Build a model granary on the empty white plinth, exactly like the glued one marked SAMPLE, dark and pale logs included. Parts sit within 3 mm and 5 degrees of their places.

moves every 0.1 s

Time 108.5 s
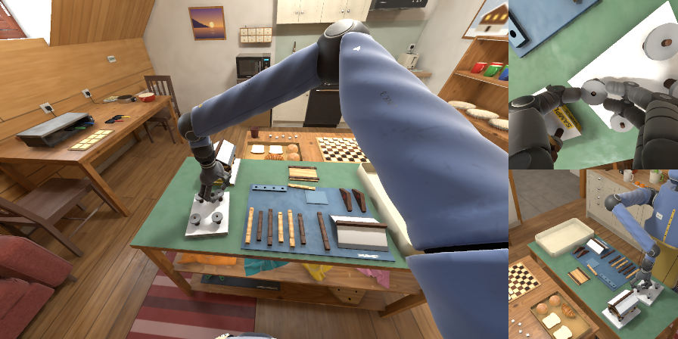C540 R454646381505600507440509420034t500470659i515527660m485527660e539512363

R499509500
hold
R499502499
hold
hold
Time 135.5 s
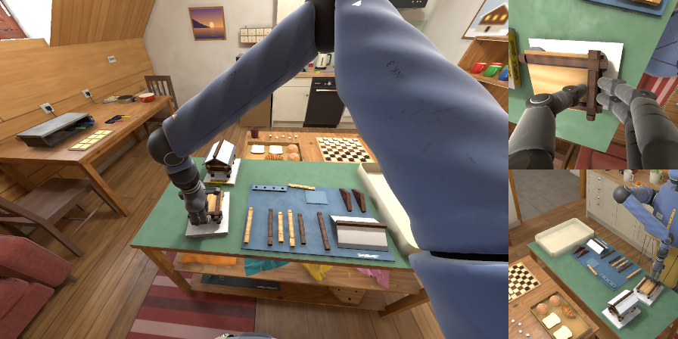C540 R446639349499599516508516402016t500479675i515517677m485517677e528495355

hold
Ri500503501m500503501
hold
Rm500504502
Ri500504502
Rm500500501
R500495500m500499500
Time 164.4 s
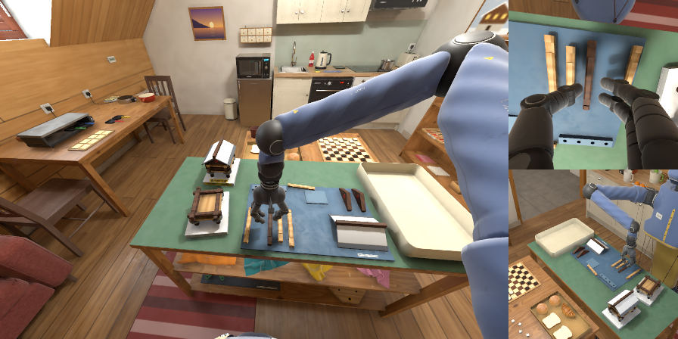C540 R508643347499600501400499504028t500471676i515521678m485521678e601516355

R506519498500505500500i500501500m500501500
R502513499t500500501i500502501
Rt500507498i500495499m500495499
Rt500501499i500501500m500501500
Rt500501500
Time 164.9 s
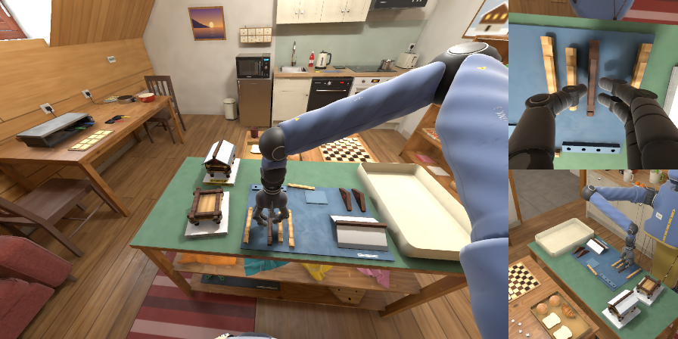C540 R510648347499600501400499509019t500478675i515519677m485520677e603521355

R499502500m500503501
R499509500
R499516499
R499518499
R499515499
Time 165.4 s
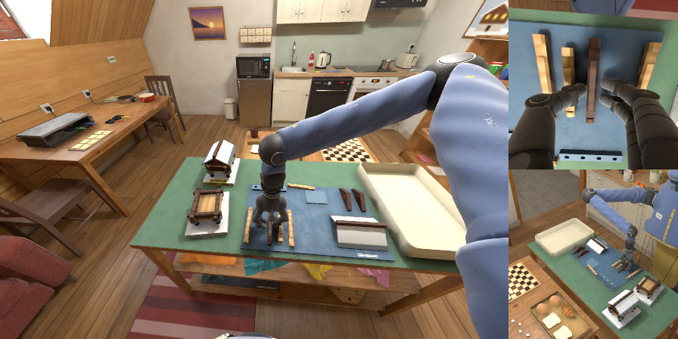C540 R510654347499600500400499509023t500477676i515522678m485522678e602525356

R499509499
Re525502489
hold
hold
Rt500503500i500497500m500496500
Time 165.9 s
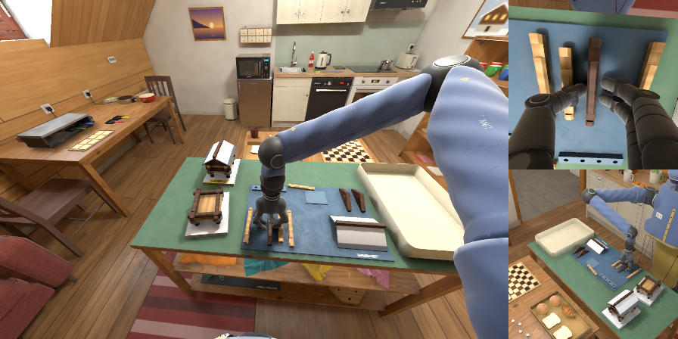C540 R510656347500600501400500508023t500477676i515522678m485522678e601526357

Rt500504500i500496500
Rm500495500
Rt500505500i500496500m500495500
Rt500505500i500496500m500494500
Rt500500499i500501500m500494500
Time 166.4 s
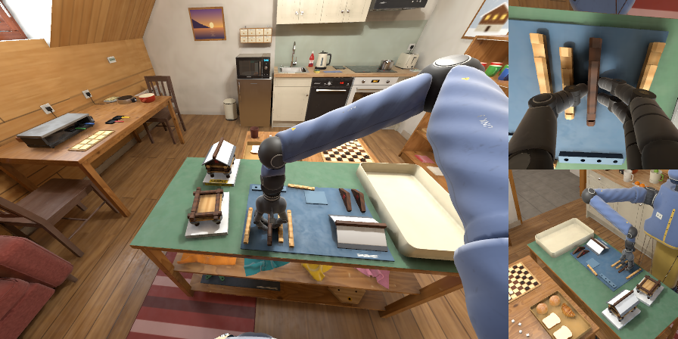C540 R510656347500600501400500508016t500480677i515518678m485518679e601526357

Rt500502499i500499500m500499499
Rt500506498i500496499m500496498
R499501499t500511496i500493497m500494497
R499495499t500513496i500491497m500491497
R498487500
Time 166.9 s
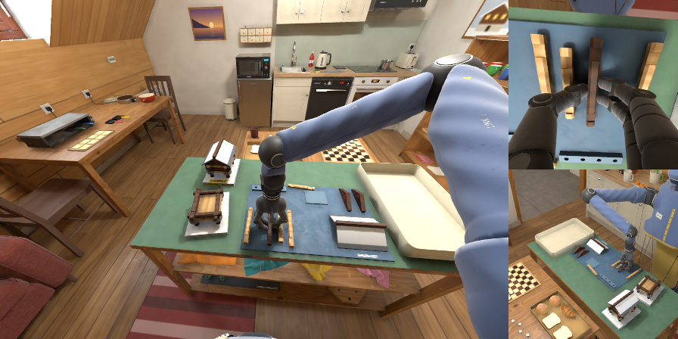C540 R510654347499600501400499508013t500481676i515517678m485517678e602526357

R498482500
R499482499
R499489499
hold
hold
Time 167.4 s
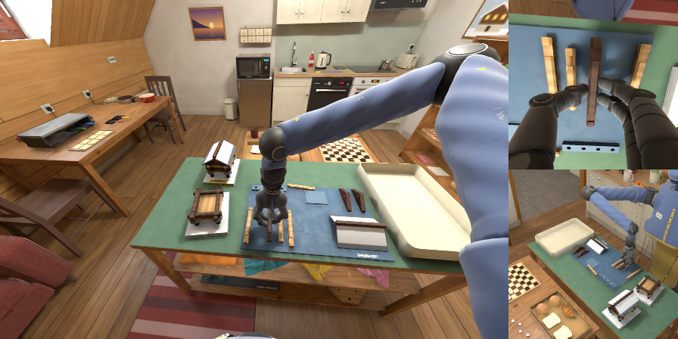C540 R510648347499600501400499508013t500481676i515517678m485517678e603521355

R488496504
R476491508500498500500e508495495
R466487511500496501500e500493497
R460485513500496501500e497493499
R456483515500496501500e494494501
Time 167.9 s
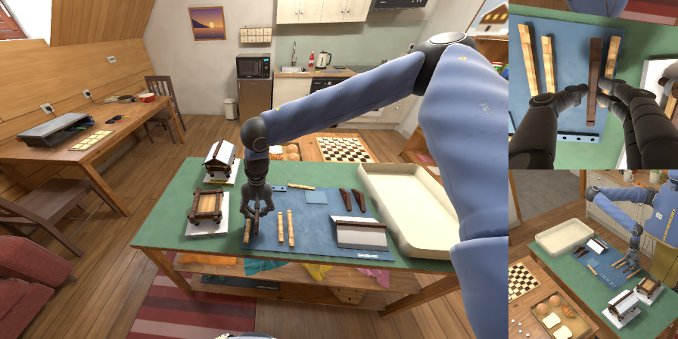C540 R495641352498600500400498503013t500481676i515517678m485517678e591517358

R455483516500496502500e494494500
R453482516500495502500e493492500
R454483515500495502500e493492499
R453484516501495502500
R454486516501496502500
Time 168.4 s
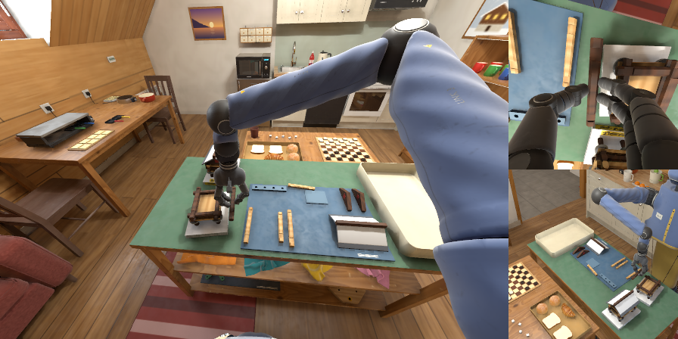C540 R471632361495600500400495494013t500481676i515517678m485517678e571511362

R458490514500496502500
R462496513500497502500
R473504509501498501500e505503501
R483511505e511505501
R491509502e520505500
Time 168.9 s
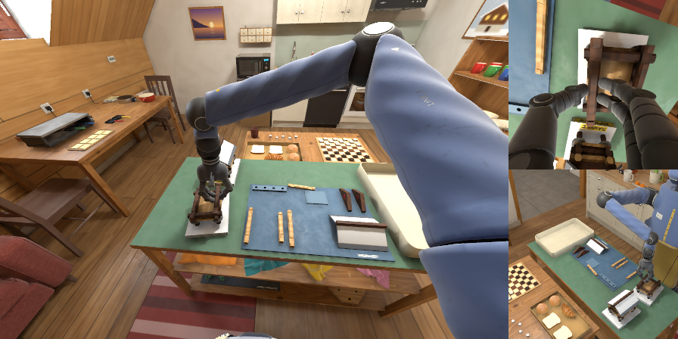C540 R456633366494600500401494490013t500481676i515517678m485517678e557513364

hold
hold
hold
R499503499500500502500
R499505499500500503500
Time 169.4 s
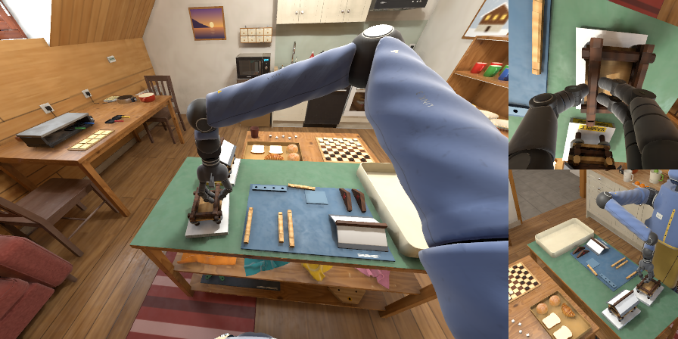C540 R456633366493600500401493490013t500481676i515517678m485517678e558514364

R499506500
R499507500
R499508499
R499507499
hold
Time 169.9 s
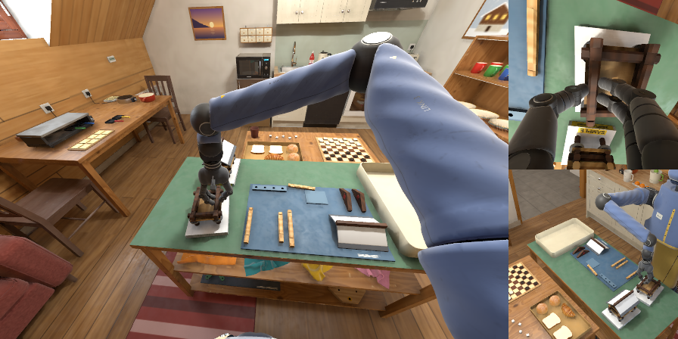C540 R456637366491600500401491490013t500481676i515517678m485517678e559517365

R499502500
hold
hold
Rt500508497i500493498m500494498
Rt500503499i500498499m500498499
Rt500499500i500501500m500501500
Rt500498500i500502500m500502500
Rt500497500i500503500m500503500
hold
Rt500498500m500502500
Ri500501500
Ri500501500m500501500
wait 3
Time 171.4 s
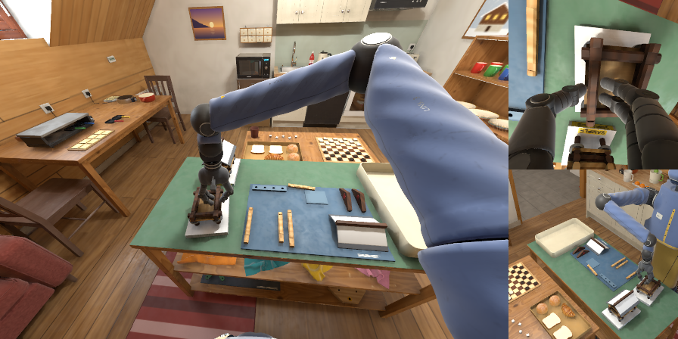C540 R455637366491600500401491490022t500477677i515522678m485521678e559517365

R499498499
R499488499
R501479501500498500500
R515478506501492499500e543480489
R532485511501486499500e555482487
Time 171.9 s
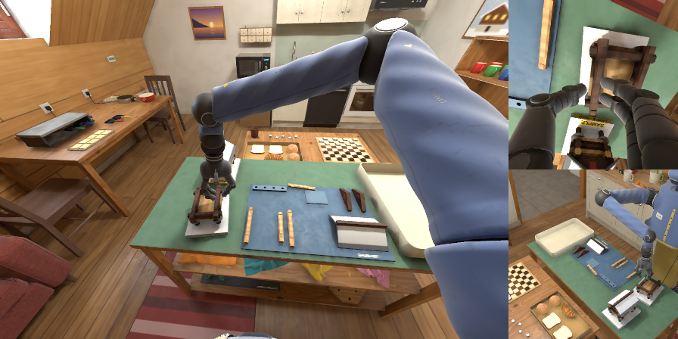C540 R461629368491600500402492482022t500477677i515522678m485522678e562511363

R544496515501483499500e564490486
R549505518501482499500e566497486
R551510519501482498500e566500485
R551510519502482498500e564500483
R550510518502481498500e562500481
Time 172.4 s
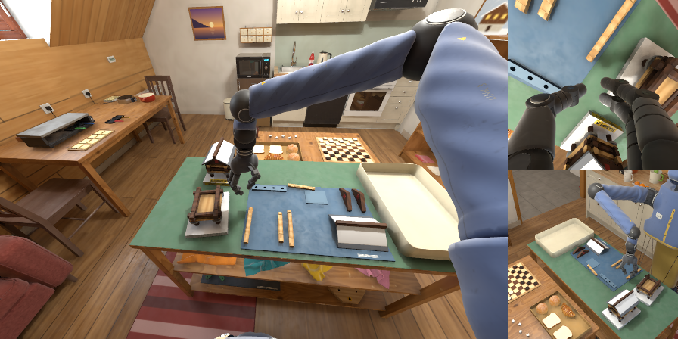C540 R484631377493600500412494454022t500477677i515522678m485521678e583508358

R550510518501481498500e561501480
R551510518501482498500e558503479
R551511518501482498500e557503478
R550511518501482498500
R549510518501482498500
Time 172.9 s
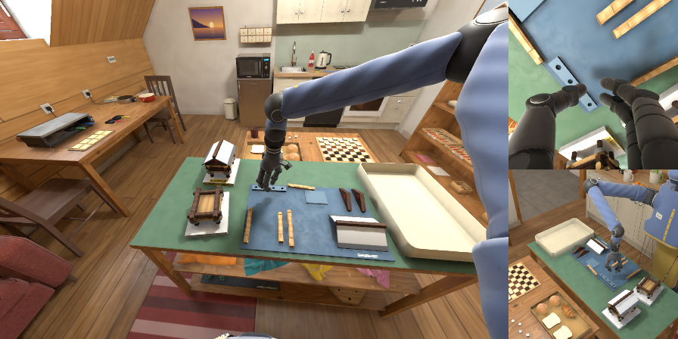C540 R512637387495600500433497426022t500477677i515522678m485521678e603508351

R550510517501482498500e549504476
R550510517501482498500e546503476
R551510518501481498500e545504476
R549510518501482498500e542506477
R545510517501483498500e543517479
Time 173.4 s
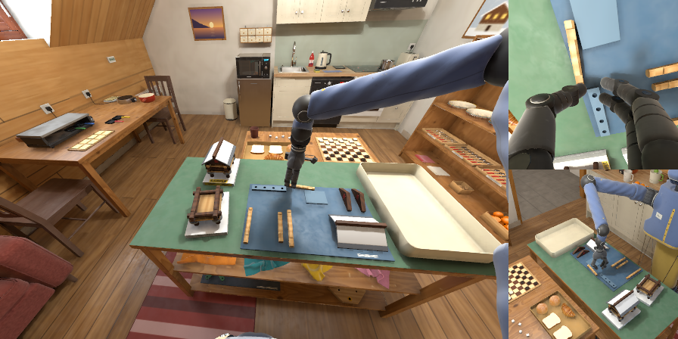C540 R540642397498600500463499407022t500477677i515522678m485521678e617508343

R539510514501486498500e543525481
R529513509501491498500
R518513506501494499500
R507508503
hold
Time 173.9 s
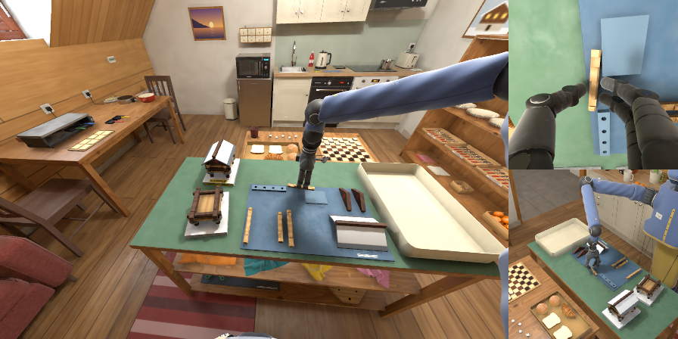C540 R554648402499600501478501402022t500477677i515522678m485521678e625515340

hold
hold
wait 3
R498499499
hold
hold
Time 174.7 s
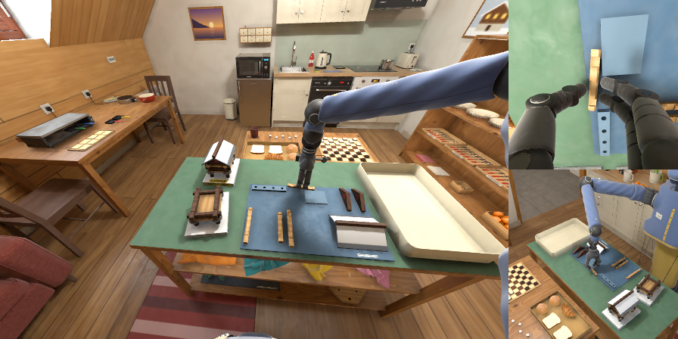C540 R554647402499600501478501402022t500477677i515522678m485521678e625514340

hold
R499508500
R499516500
R499518499499500499500
R499513500
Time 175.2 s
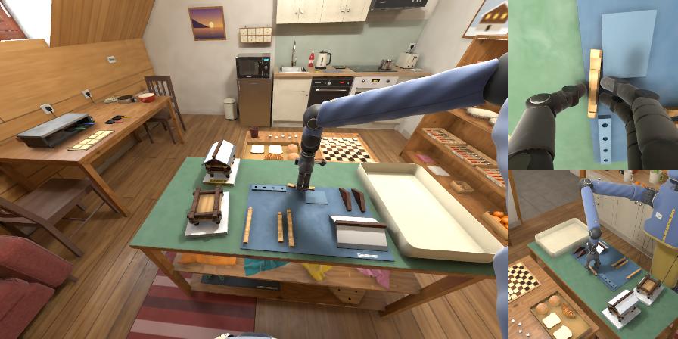C540 R554653402500600500478500402022t500477677i515522678m485521678e624518342

R499507502500500500500
R500504504
R501504505
R501505505
Ri500496500
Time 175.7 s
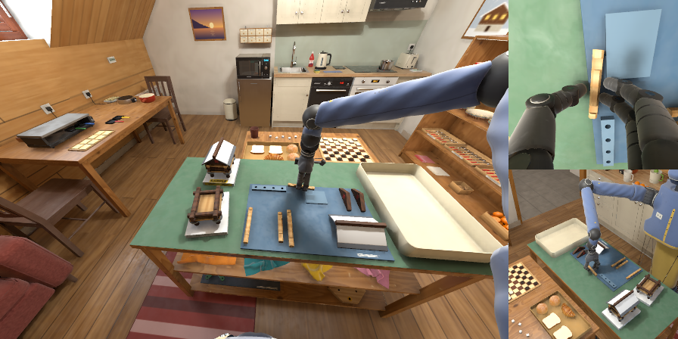C540 R555654404500600499478499402025t500477677i515527678m485522678e624519343

Ri500493500
Ri500492500
Ri500491500
R499504501i500490500
R499498501i500489499
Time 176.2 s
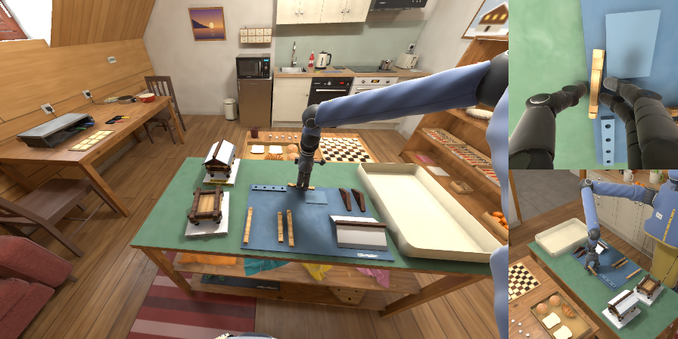C540 R555653404500600499478499403024t500477677i515526679m485522678e623519344

R500490501i500488499
R499484499i500497499e520494484
R498483498i500503500
R498490499i500505500
hold
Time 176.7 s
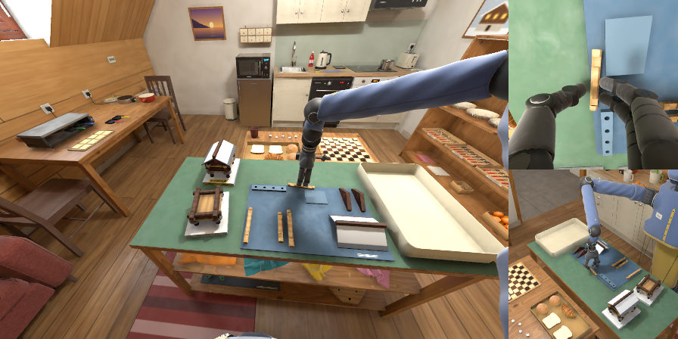C540 R555647404500600500478500402022t500477677i515521678m485522678e624514341

hold
hold
R495496498501500499500
R491493496501499498500
R491498497501499498500
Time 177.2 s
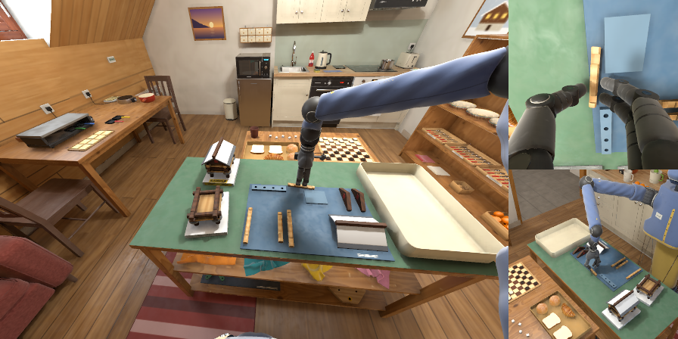C540 R553646403501600501479502402022t500477677i515522678m485522678e623513341

R494506498
R497507499
hold
hold
hold
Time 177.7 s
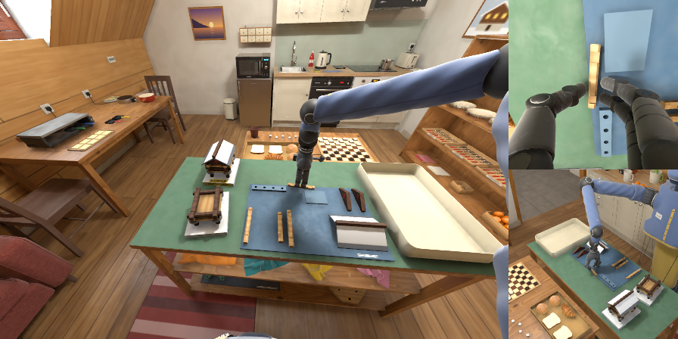C540 R552648403502600502479502402022t500477677i515522678m485522678e622514342

R498508499
R499517499
R499519500500500499500
R499514500
R499508499
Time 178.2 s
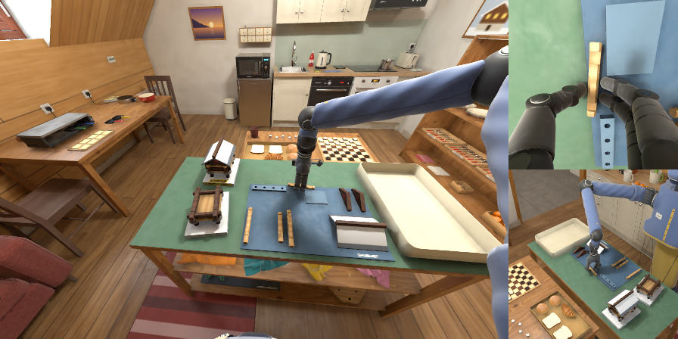C540 R552655403503600501479502402022t500477677i515522678m485521678e621518344

hold
R499500500501500500500
Rm500501500
Rt500504500i500496500m500496500
Rt500505500i500495500
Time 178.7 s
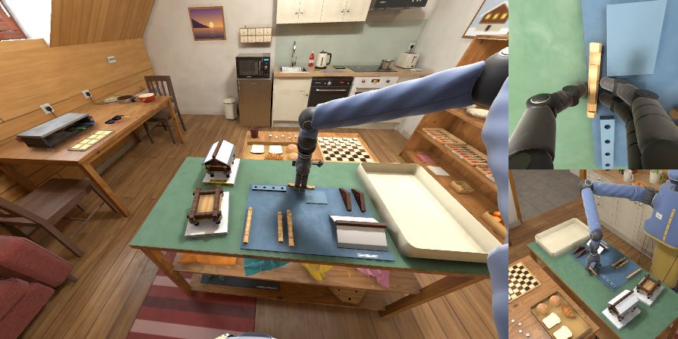C540 R552655403502600502479502402019t500479677i515520678m485521678e621519344

R498501499t500505500i500495500m500495500
Rt500502500i500495500m500495500
Rt500502499i500498499m500499500
Rt500507497i500496498m500496498
Rt500512495i500493497m500493497
Rt500513495i500491497m500492497
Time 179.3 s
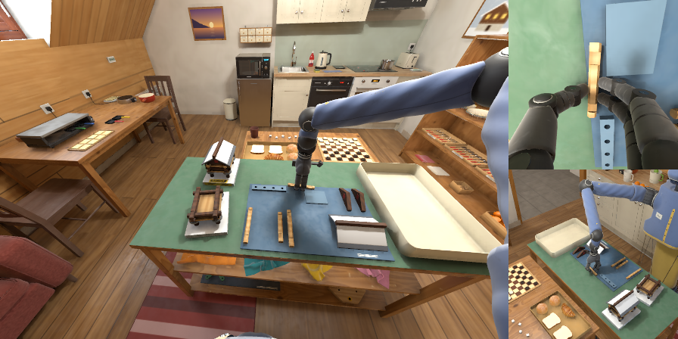C540 R552655403502600502479502402014t500481676i515517678m485518678e621519344

Rt500511496
hold
R499499500m500491497
R499493500e516498489
R499486500
R498481499
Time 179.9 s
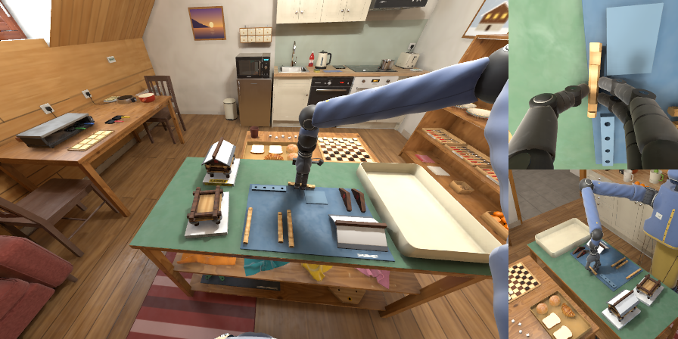C540 R552652403502600502479503402013t500482676i515517678m485518678e621516343

R498482498
R498489499
R499497500
hold
hold
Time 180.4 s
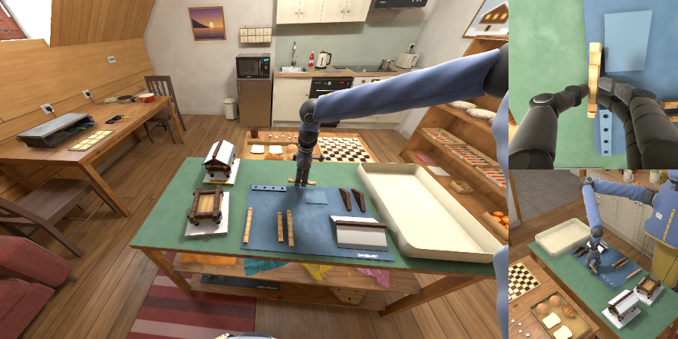C540 R552647404502600502479503402013t500482676i515517678m485518678e622514343

R490493495
R479485489499499500500
R467483484499497500500e502493496
R458485481499497500500e498494499
R453487478499497500500e494496502
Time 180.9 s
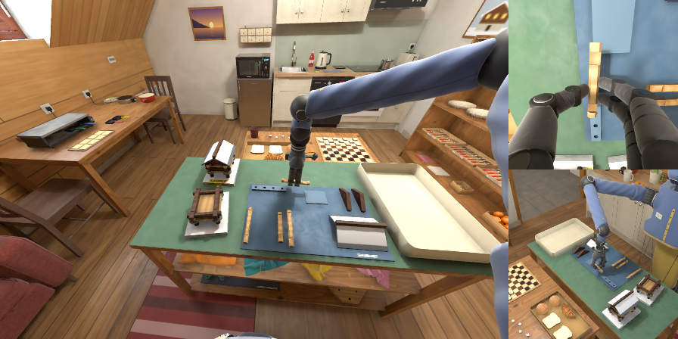C540 R540641397502600501482502402013t500482676i515517678m485518678e615509345

R451490477498496500500e493497503
R451491477498496500500e491498504
R451491476498496500500e491499504
R451491476499496500500e492497503
R450492476499496501500e490498503
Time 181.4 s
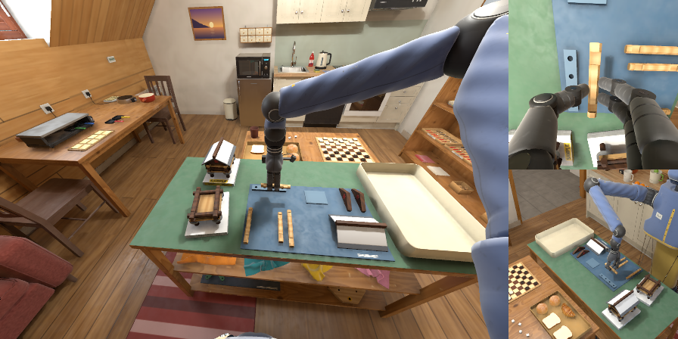C540 R514635385503600499489500401013t500482676i515517678m485518678e598505352

R449492476498497501500
R450492477498497500500
R451492477498496500500
R450492476499496501500e488498503
R452492477499496501500e488497502
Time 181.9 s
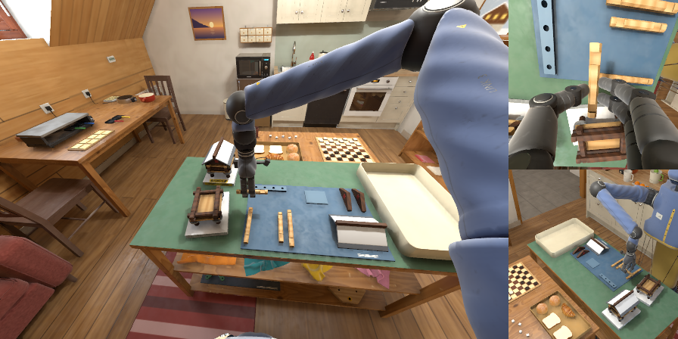C540 R488631372502600497496497400013t500482676i515517678m485518678e577503357

R451492477498496501500e486498502
R451494477498497501500e486498501
R451494477499497501500
R450495476499496500500
R452497477499496500500
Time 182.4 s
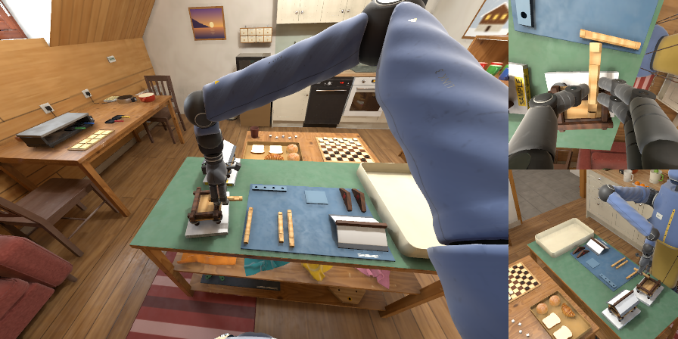C540 R461627359502600495503495400013t500482676i515517678m485518678e553501360

R456500479499497501500
R461503482499497501500e494503502
R472509487e500505502
R481513491e508507503
R490510495
